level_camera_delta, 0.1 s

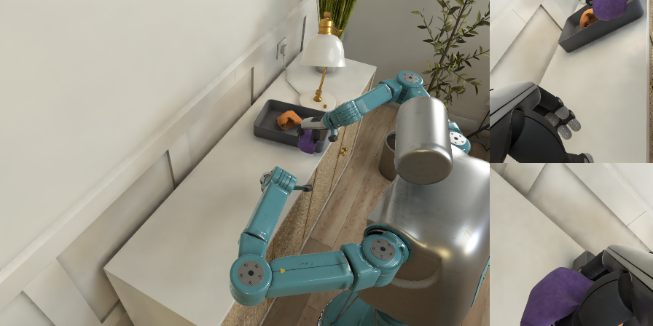R 223 951 1029, -8 99 6, -81 -10 57, 11, tips 14 30 125, 21 55 126, 5 56 125. L 81 954 772, 0 100 0, 27 0 -96, 30, tips 16 -24 124, 21 -69 125, 4 -69 125. Base. Camera 1063, 0 72 70, 100 0 0

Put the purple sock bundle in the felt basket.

R500500500500501500489t501503500i499497499m500498499 L500500500t500500500i500499500m500500500
